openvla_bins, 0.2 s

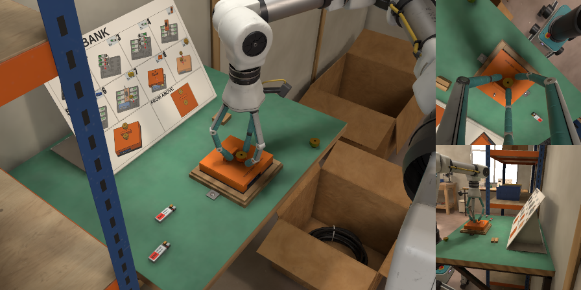R 52 23 987, 1 75 66, -44 59 -67, 35, tips 0 -24 199, 21 12 199, -20 12 199. Camera 1582, -1 -75 -66

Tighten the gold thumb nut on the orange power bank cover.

128 127 127 128 93 97 51 128 128 128 128 128 128 128 128 128
